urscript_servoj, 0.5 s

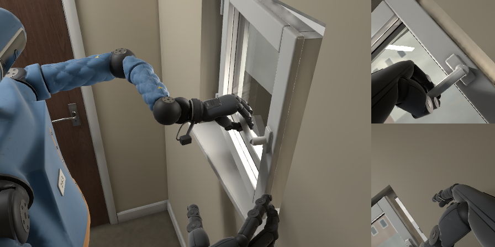R joints -1 49 49 125 -88 53 -122, 403 -416 1650, 53 84 -10, 82 -48 30, 96, tips 17 -13 122, 29 106 124, 6 107 125, -18 107 121. L joints 96 5 -92 90 13 -75 88, 614 -93 1537, 71 -9 -70, -69 14 -71, 0, tips 16 -39 123, 24 -51 123, 6 -47 123, -13 -52 120. Torso joints 730. Camera 232 -714 2060, 26 77 -59, 95 -32 0
servoj([-0.0130, 0.8586, 0.8602, 2.1744, -1.5296, 0.9258, -2.1245]) # right
rq_move(0) # right
set_thumb([0.017, -0.013, 0.122]) # right
set_index([0.029, 0.106, 0.124]) # right
set_middle([0.006, 0.107, 0.125]) # right
set_ring([-0.018, 0.107, 0.121]) # right
servoj([1.6724, 0.0940, -1.6108, 1.5693, 0.2214, -1.3144, 1.5286]) # left
rq_move(255) # left
set_thumb([0.016, -0.039, 0.123]) # left
set_index([0.024, -0.051, 0.123]) # left
set_middle([0.006, -0.047, 0.123]) # left
set_ring([-0.013, -0.052, 0.120]) # left
set_torso([0.730])

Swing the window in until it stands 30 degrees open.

servoj([-0.0097, 0.8625, 0.8554, 2.1684, -1.5293, 0.9242, -2.1260]) # right
servoj([1.6833, 0.3988, -1.5859, 2.0807, 0.2411, -1.2612, 1.5312]) # left
set_thumb([0.021, -0.069, 0.108]) # left
set_index([0.023, -0.036, 0.117]) # left
set_middle([0.006, -0.042, 0.120]) # left
set_ring([-0.013, -0.050, 0.119]) # left
